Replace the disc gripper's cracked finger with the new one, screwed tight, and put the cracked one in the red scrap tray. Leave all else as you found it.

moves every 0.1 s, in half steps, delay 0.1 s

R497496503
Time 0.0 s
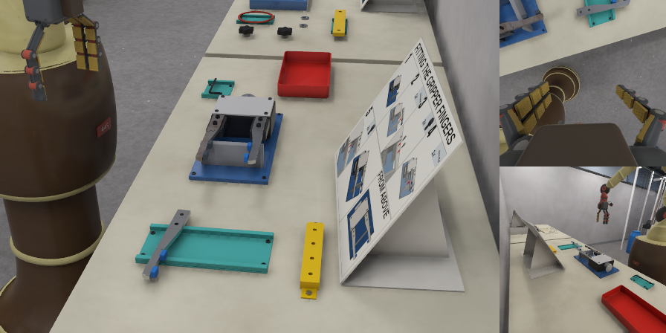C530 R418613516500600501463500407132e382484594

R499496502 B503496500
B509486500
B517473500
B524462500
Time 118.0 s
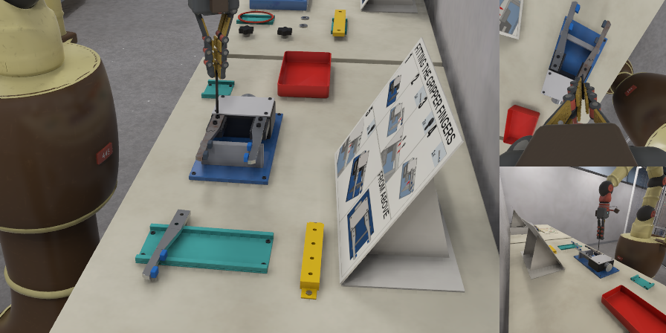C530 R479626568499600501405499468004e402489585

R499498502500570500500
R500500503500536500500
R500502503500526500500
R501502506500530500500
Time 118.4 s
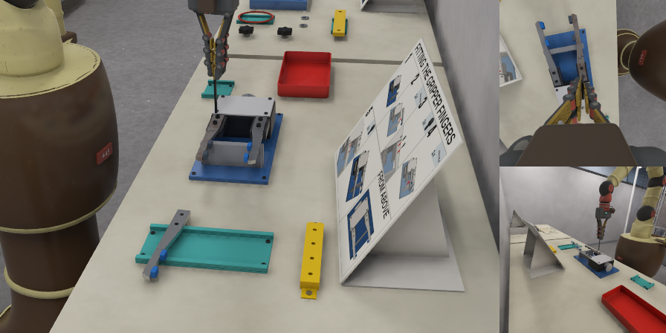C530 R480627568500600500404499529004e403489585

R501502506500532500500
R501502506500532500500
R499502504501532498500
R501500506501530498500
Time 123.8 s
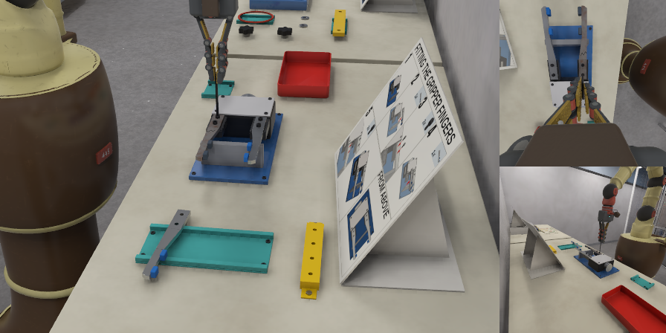C530 R480630572501600497401501511004e404489587

R494502498500484500500
R494502498500484500500
R496502499499482502500
R496502499499482502500
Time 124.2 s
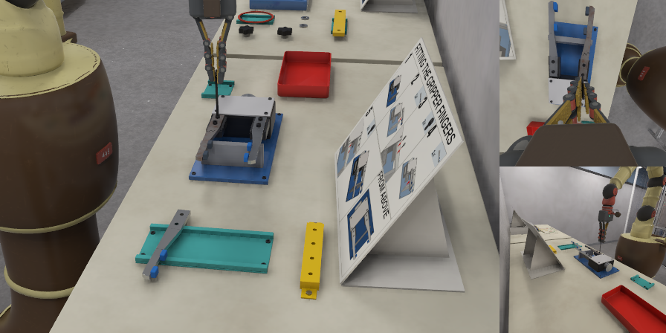C530 R479630572501600497400501499004e404489586

R494502498500484500500
R496504499500484500500
R494502498500484500500
R494502498500484500500
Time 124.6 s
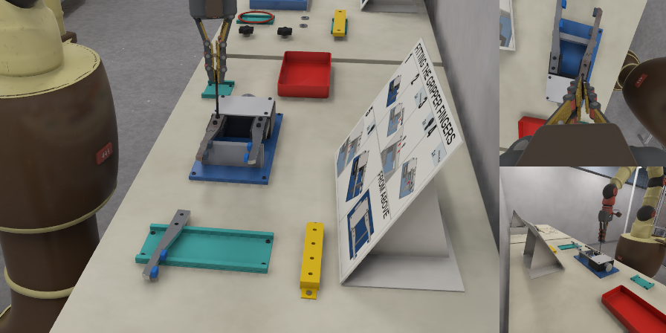C530 R479630572501600497401501486004e404489587

R494502498500484500500
R493504499498484499500
R493502499498484499500
R494502498500482500500
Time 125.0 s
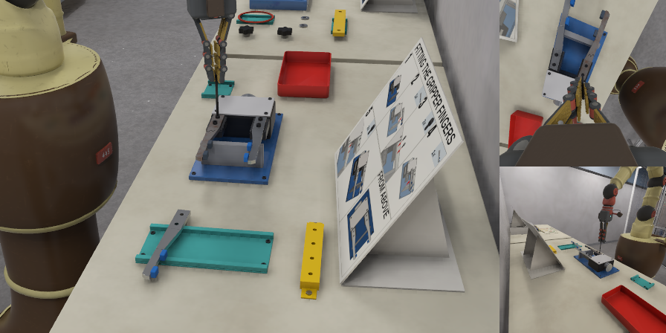C530 R479630572502600497403501475004e403489587

R497502497500482503500
R496504499499484502500
R494502498500484500500
R494502498500484500500
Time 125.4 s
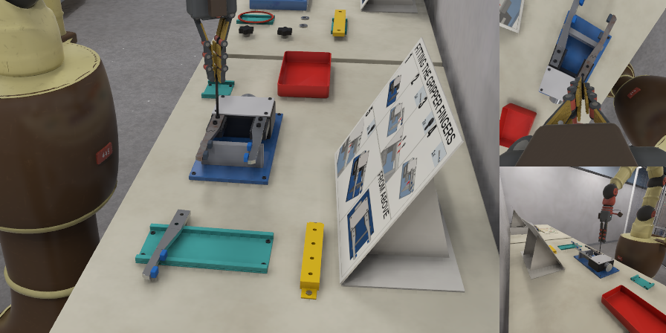C530 R479630572502600497407501463004e403489587

R494502498500484500500
hold
hold
hold
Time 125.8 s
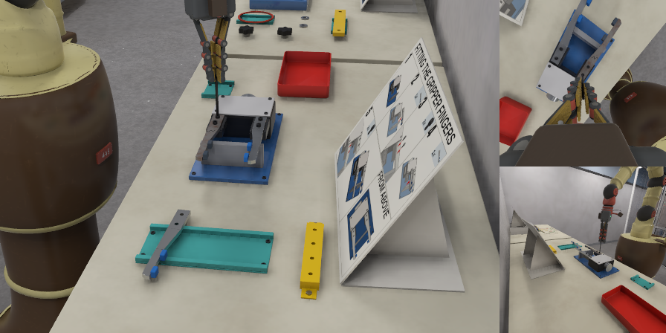C530 R478630572502600498410501456004e403489587

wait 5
R496502499500496500500
R496504499500492500500
R496504499500488500500
R496504499499486502500
R494504498500486500500
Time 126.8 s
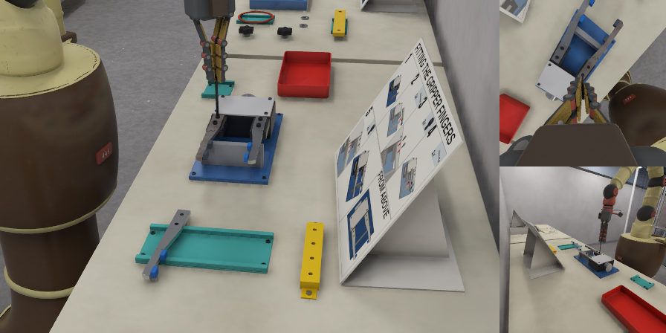C530 R478630572503600498413501451004e403489587

R496504499500486500500
R496504499500486500500
R494506498500486500500
R494504498500486500500
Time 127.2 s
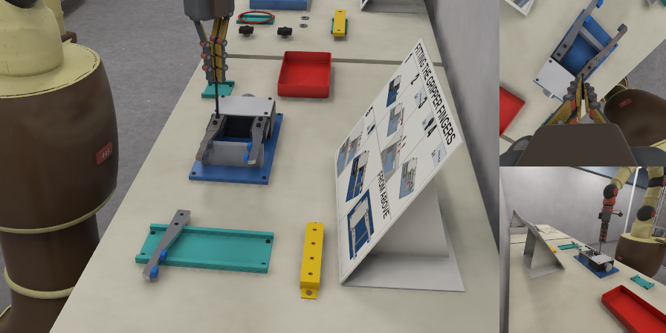C530 R478630572503600498418501442004e402489587

R494504498500486500500
R497504500499486502500
R497504500499488502500
R496504499500488500500
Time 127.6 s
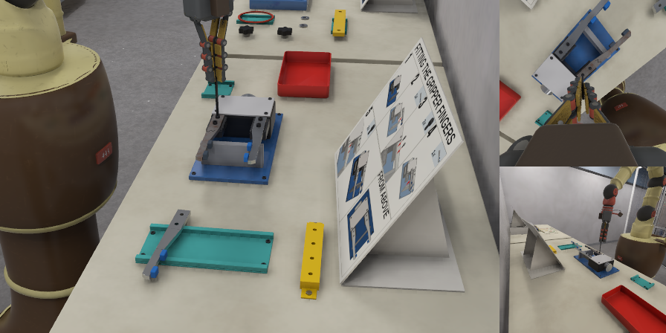C530 R478630571503600498425501434004e402489586

R496506499500486500500
R494504498500486500500
R494504498500486500500
R496504499500486500500
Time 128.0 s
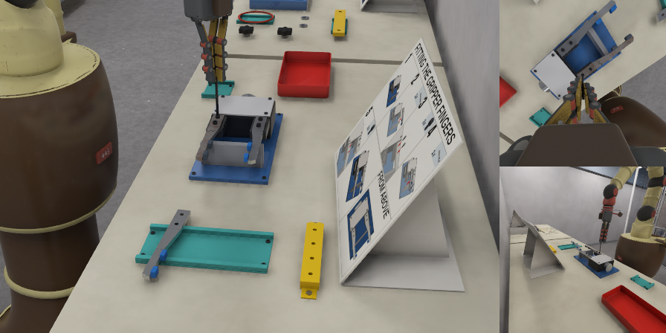C530 R478630571503600498431501427004e402489586

R494504498500486500500
R494504498500486500500
R494506498500486500500
R496504499500488500500
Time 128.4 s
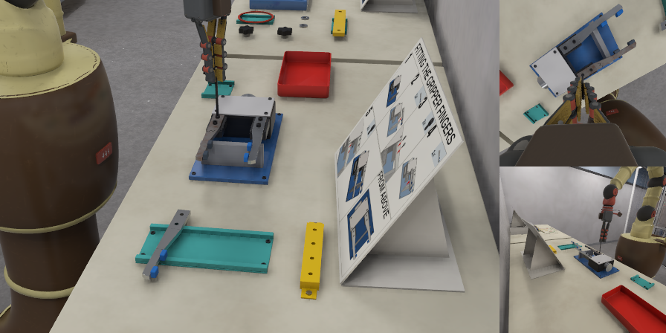C530 R478630571503600499439501421004e402489586

hold
hold
hold
R496504499500494500500
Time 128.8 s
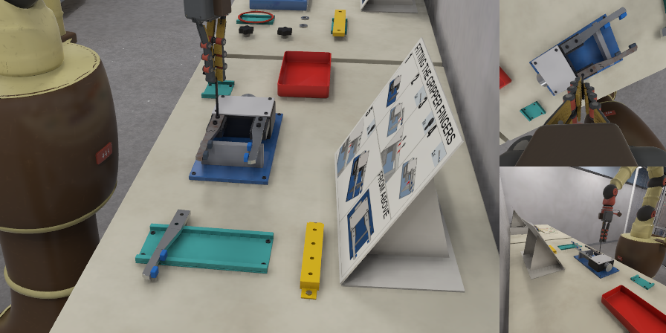C530 R478630571503600499443501418004e402489586

R494504498500480500500
R495504496500470500500
R495504496500466500500
R497502497499466502500
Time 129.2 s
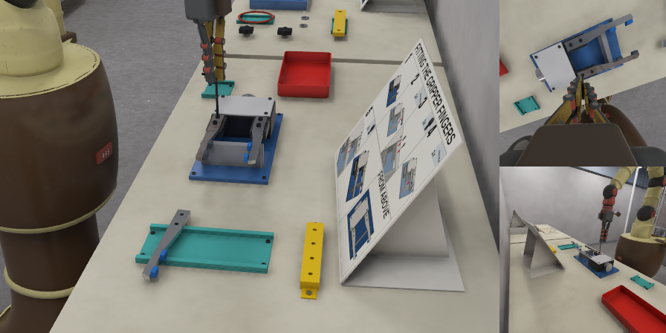C530 R477630571503600499456501410004e402489586

R495502496500466500500
R495502496500466500500
R495502496500466500500
R495504496500464500500
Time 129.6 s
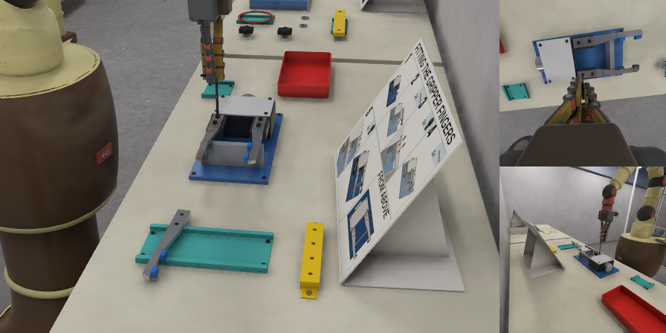C530 R477630570503600500480501402004e402488586

R495502496500464500500
R494504498498466499500
R496502499497466500500
R497502497499466502500
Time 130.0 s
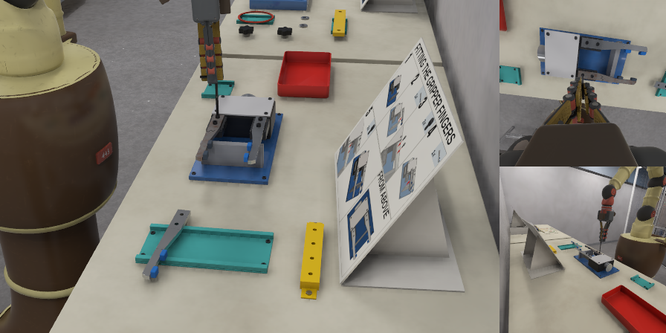C530 R477630570504600501505501400004e402488586

R495504496500466500500
R495504496500466500500
R495502496500466500500
R497502497499466502500
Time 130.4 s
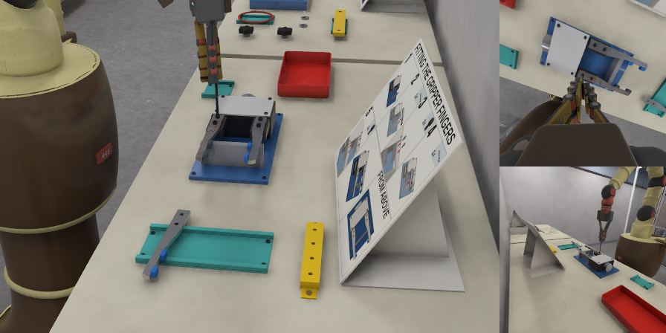C530 R477630569503600501530500405004e402489585

R497502497499466502500
R497504497499464502500
R497504497500466500500
R497502497500466500500
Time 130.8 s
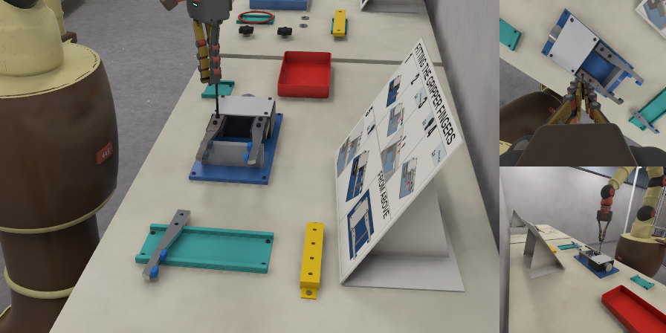C530 R478630569502600502553500415004e402489585

R498502496500466500500
R500502497499466502500
R498502499499466502500
R497502497500464500500
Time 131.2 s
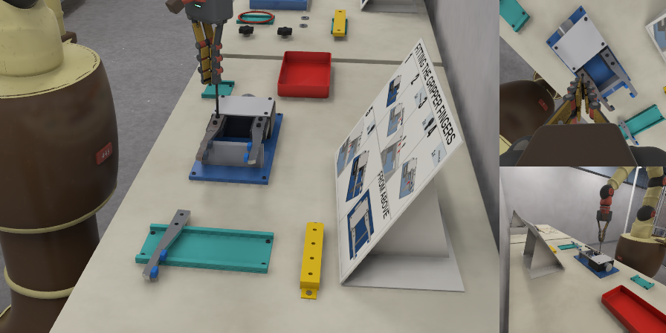C530 R478630568501600502572500431004e403489585

R497502497500464500500
R498502496500466500500
R500502497499466502500
R498502499497466500500
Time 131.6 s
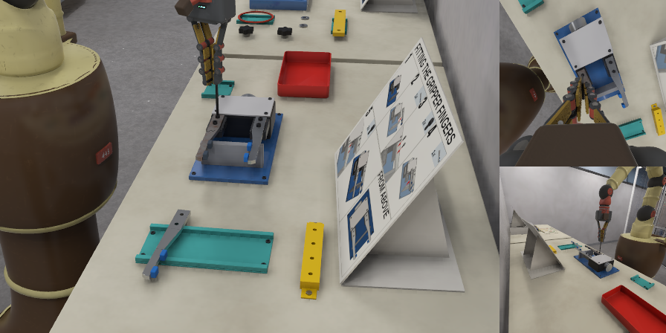C530 R479630568501600503587501451004e404489584

R497504497498466499500
R497502497500466500500
R497502497500466500500
R500502500497464500500
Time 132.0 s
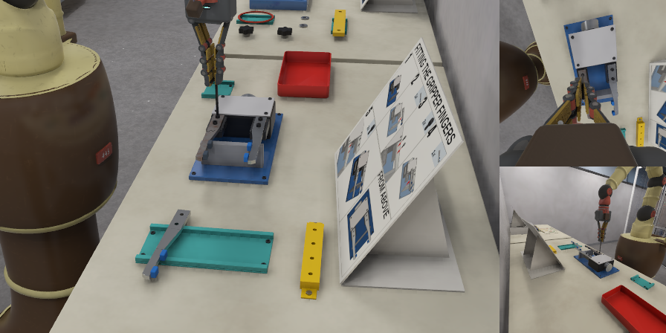C530 R479630568500600503597500474004e405489584

R500502500497464500500
R498504499500466500500
R498502499500466500500
R498502499500466500500
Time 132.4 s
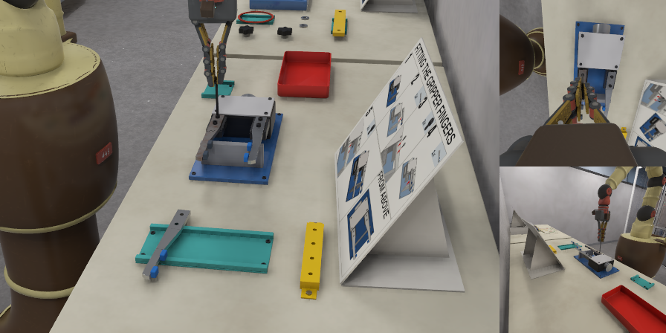C530 R480630567500600503600501499004e406490584

R497502500498466499500
R497502500498466499500
R497502500498464499500
R498502499500464500500
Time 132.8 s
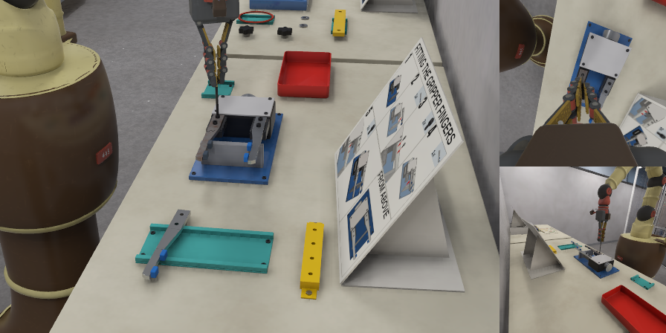C530 R480630568499600502597500524004e406490584

R500502500499466502500
R500502500499466502500
R497502500498466499500
R499502502498466499500
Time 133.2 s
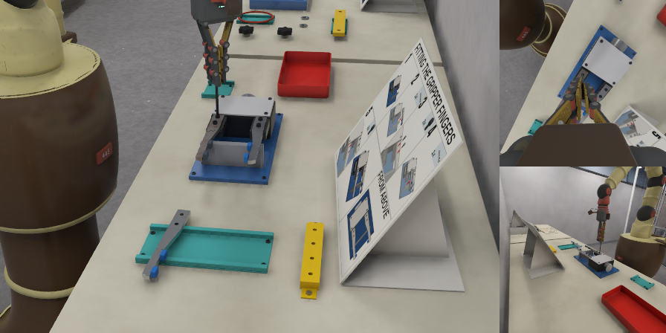C530 R481630568498600502589501545004e407490584

R500502500500466500500
R498502499500472500500
R497502500500484500500
hold
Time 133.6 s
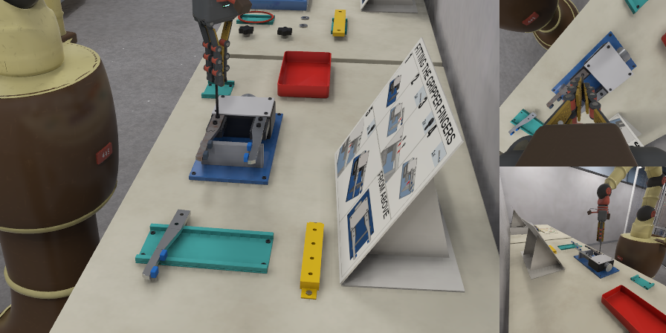C530 R481630568497600502576501565004e408490584

hold
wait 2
R498496499
R498494499
R498490499
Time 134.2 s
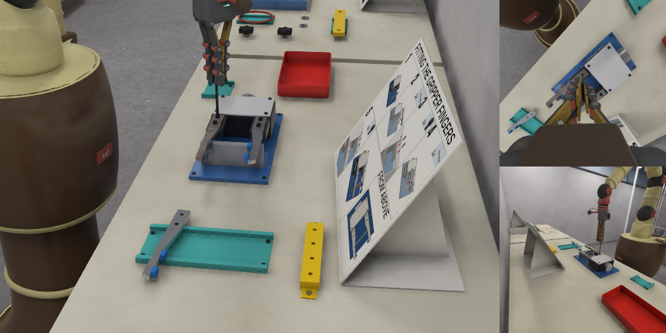C530 R481630568497600501575501566004e408490584

R497482500
R497474497
R495470496
R499466494
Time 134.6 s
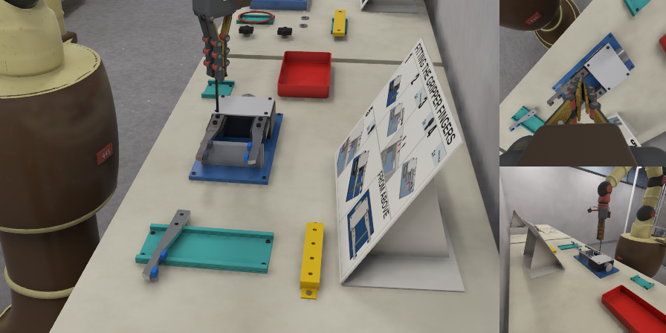C530 R481627568498600501575501566004e406489585

R505464491
R510474482500498500500
R513486469500496500500
R519496448500494500500
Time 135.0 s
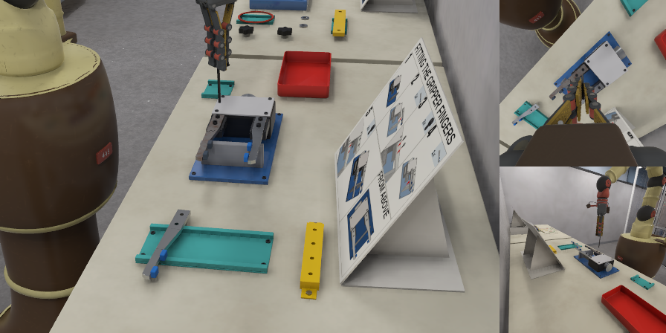C530 R482621566498600501574501567004e403488585

R529496430500492500500
R534496414500492500500
R538496407498492499500
R536496405498492499500
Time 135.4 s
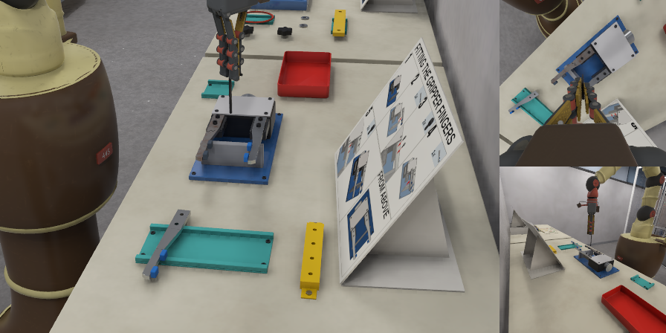C530 R490621550497600502570501571004e411490579

R534494409498492499500
R537494414
R537498420498498499500
R539502421498498499500
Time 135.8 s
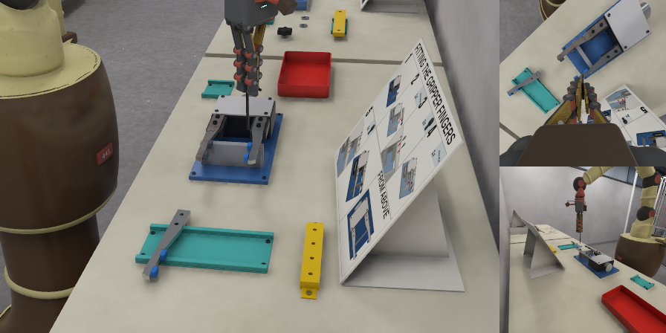C530 R499620531497600502567500574004e419494570

R542504421
R542506423
R541508425
R540510426
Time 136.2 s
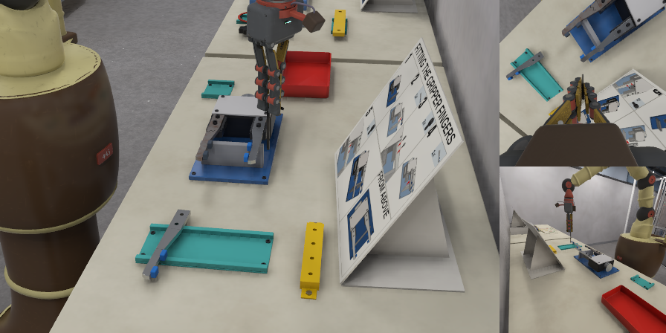C530 R508622514497600502567500575004e429501560

R537512427
R537516432
R537518440
R528514456
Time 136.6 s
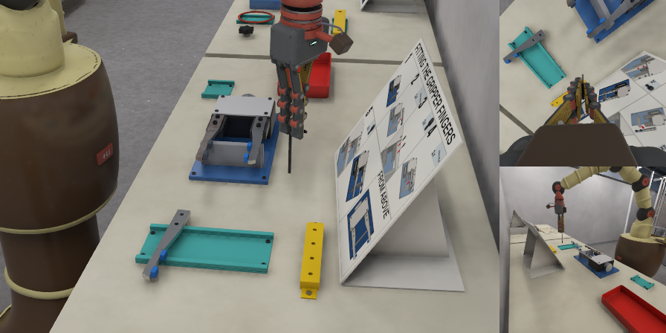C530 R516625500497600502567500575004e438510550

R517508476497502500500
R511502486
R511500486
R509506486498500499500
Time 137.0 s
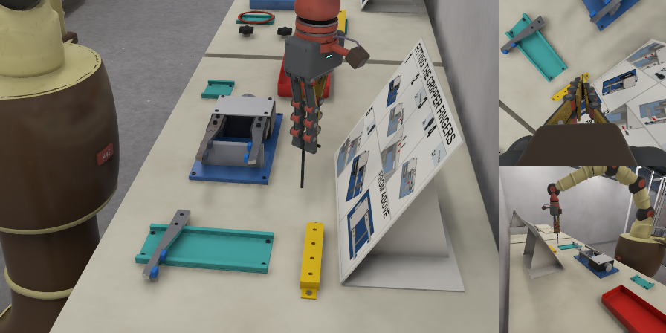C530 R521628492497600501567501574004e442516546

R507510485
R507508485
R509518479500502500500
R517534470
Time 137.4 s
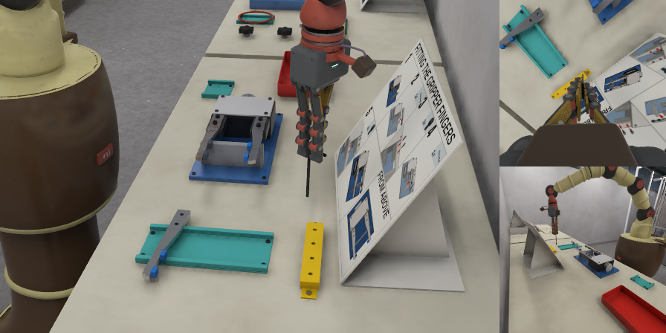C530 R523631488497600501567501574004e445520543

R515548476497502500500
R507546488
R498536499
R495524503
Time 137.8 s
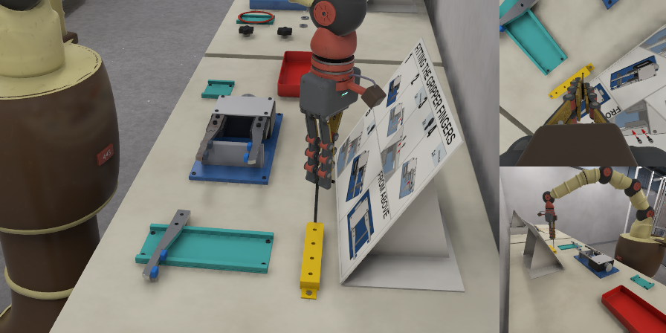C530 R526641484496600500568502573004e449528539

R497514503
hold
R499500502
Re521488486
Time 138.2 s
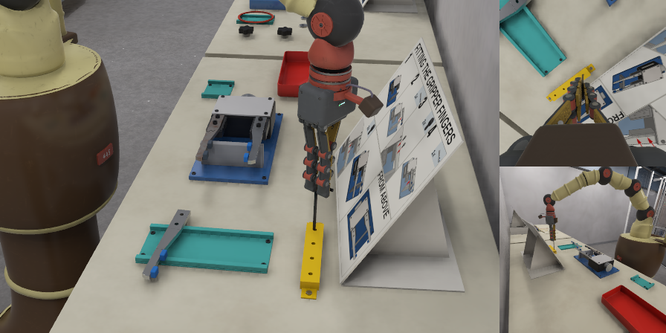C530 R526644484497600500568502573004e450529539

Re521488486
Re521490486
Re521490486
Re521490486
Re521490486
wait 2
R502494501
R506492499
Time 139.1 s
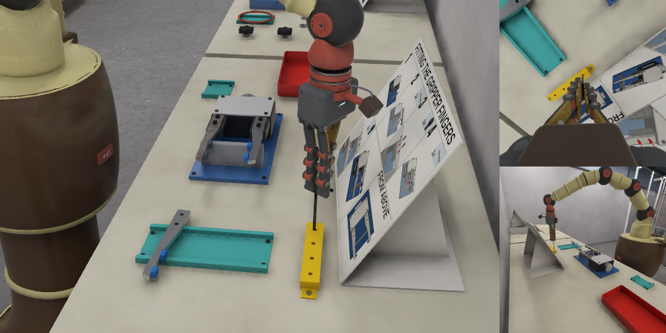C530 R526644484497600500568502573004e450529539

hold
R496498505
R492500506
Re517486486
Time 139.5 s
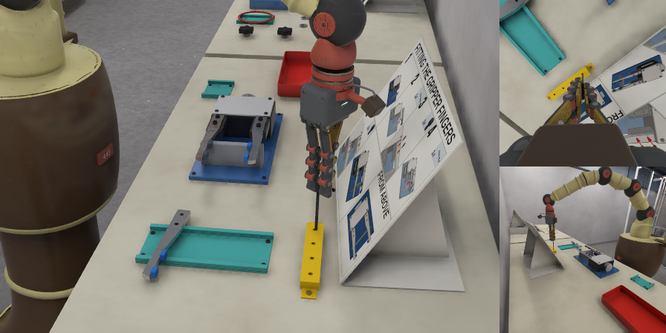C530 R527644484497600500568502573004e450530539

Re521490486
R497498503
Re520490485
R497498500
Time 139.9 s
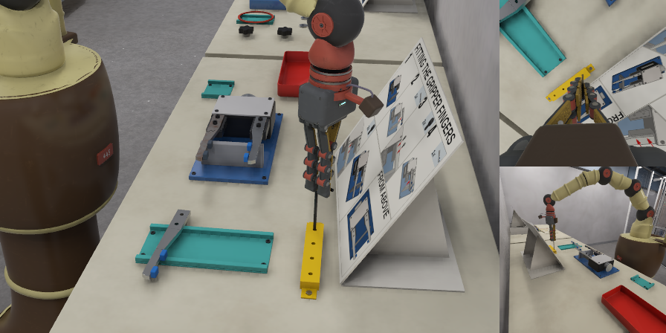C530 R526644484497600500568502573004e450529539

R497498500e521490484
R497500500
R496500502
R497502503
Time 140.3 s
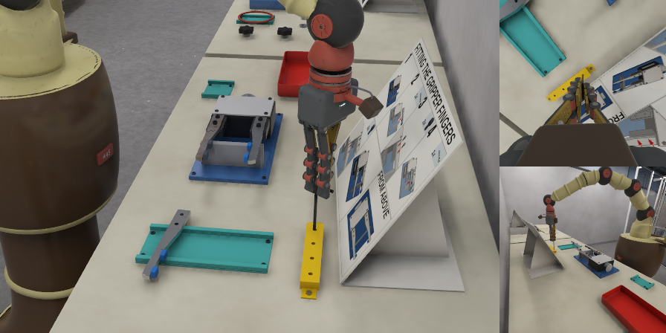C530 R526644484497600500568502573004e450530539

R497502503
R499502502502498501500
R498502499
R497502500
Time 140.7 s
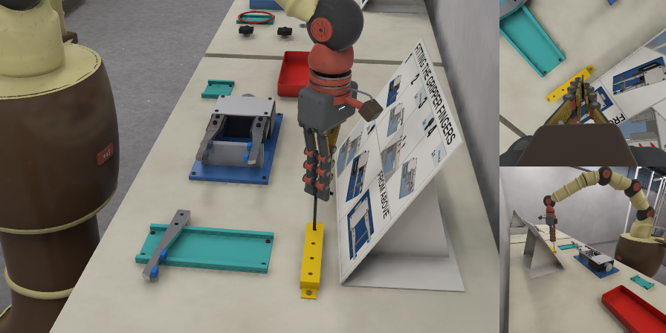C530 R526646484497600500568502574004e450530539

R499502502
R497500503
R497500503
R499500502
